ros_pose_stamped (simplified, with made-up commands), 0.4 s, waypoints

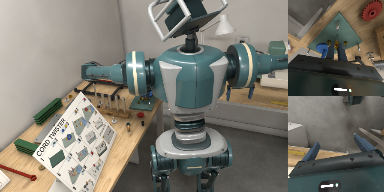R 273 -332 94, 0 0 -100, 0 100 0, 110. L 385 188 74, 36 10 -93, -27 96 0, 12. Base. Camera -817 171 869, 84 2 -55, -3 -100 -7
right_pose: {position: {x: 0.2734, y: -0.3317, z: 0.0940}, orientation: {x: 0.000, y: 1.000, z: 0.000, w: 0.001}}
right_gripper: {position: 0.1100}
left_pose: {position: {x: 0.3855, y: 0.1881, z: 0.0735}, orientation: {x: -0.134, y: 0.972, z: 0.026, w: 0.189}}
left_gripper: {position: 0.0117}
base: {forward: 0.0000, left: 0.0000, turn_left: 0.000}

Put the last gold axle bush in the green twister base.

left_pose: {position: {x: 0.3864, y: 0.1889, z: 0.0702}, orientation: {x: -0.134, y: 0.972, z: 0.026, w: 0.189}}
left_gripper: {position: 0.0095}
base: {forward: 0.0002, left: -0.0001, turn_left: 0.000}
